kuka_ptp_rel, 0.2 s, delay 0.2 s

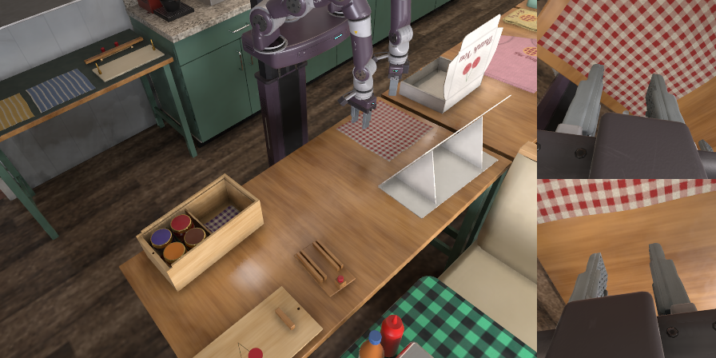R joints -21 60 -2 112 0 10 -71, 408 -54 125, -1 0 -100, 100 3 -1, 43. L joints -8 33 30 107 0 10 44, 386 145 166, 0 0 -100, 60 -80 0, 43. Torso joints 854. Base. Camera 1223 -981 1092, -60 36 -71, 60 79 -10

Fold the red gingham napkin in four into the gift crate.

R: PTP_REL {A1 -0.59, A2 1.46, A3 0.26, A4 -1.23, A5 0.03, A6 -0.49, A7 0.56}
L: PTP_REL {A1 2.13, A2 0.82, A3 0.34, A4 -0.57, A5 -0.76, A6 -0.89, A7 6.31}
L: GRIP(43.5)
